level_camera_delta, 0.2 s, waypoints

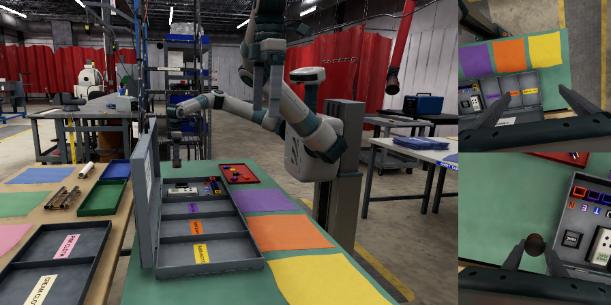R -267 433 1523, 0 100 0, 27 0 -96, 49. L 94 78 785, 0 100 0, 19 0 -98, 128. Base. Camera 537, 0 24 97, 100 -2 0

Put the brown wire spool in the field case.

R536504422500501500494 L500500500500500500500 B500500500
